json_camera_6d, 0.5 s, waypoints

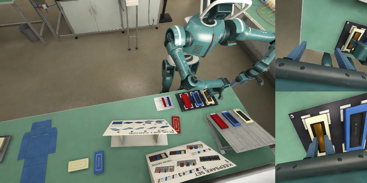R 611 39 1062, -1 47 88, -98 17 -10, 19. L 779 -58 971, -1 47 88, -98 18 -10, 82. Base. Camera 990, 1 -47 -88
{"right": {"position": [0.611, 0.039, 1.062], "rotation": [0.197, 0.864, -0.464, -0.980, 0.169, -0.102], "gripper": 0.019}, "left": {"position": [0.779, -0.058, 0.971], "rotation": [0.202, 0.863, -0.462, -0.979, 0.176, -0.101], "gripper": 0.082}, "base": [0.000, 0.000, 0.000]}

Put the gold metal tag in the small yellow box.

{"right": {"position": [0.611, 0.039, 1.062], "rotation": [0.197, 0.866, -0.459, -0.980, 0.169, -0.103], "gripper": 0.032}, "left": {"position": [0.779, -0.058, 0.971], "rotation": [0.202, 0.863, -0.462, -0.979, 0.176, -0.101], "gripper": 0.082}, "base": [0.000, 0.000, 0.000]}
